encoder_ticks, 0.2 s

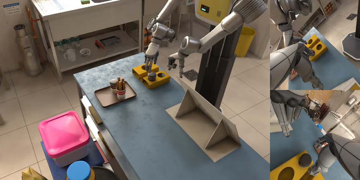R joints 20 26 -45 123 10 -86 41, 533 -94 152, 1 0 -100, 95 32 1, 79, tips 11 4 134, 26 99 135, 7 99 135, -11 43 71. L joints 101 45 -133 122 41 -10 25, 500 74 186, 17 15 -97, 17 97 18, 73, tips 9 10 133, 16 -111 135, 7 -47 80, -11 -44 71. Torso joints 919. Base. Camera 1440 805 1055, -49 -58 -66, -76 65 0
2274,2349,1536,3450,2161,1075,2515,79,11,4,134,26,99,135,7,99,135,-11,43,71,3193,2561,535,3441,2516,1930,2333,73,9,10,133,16,-111,135,7,-47,80,-11,-44,71,919,0,0,2048

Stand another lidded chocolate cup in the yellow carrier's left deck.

2334,2353,1572,3465,2212,1001,2534,79,11,4,134,26,98,135,7,98,135,-11,43,71,3192,2560,535,3440,2516,1930,2332,72,9,9,133,16,-112,134,7,-47,80,-11,-44,71,919,0,0,2048
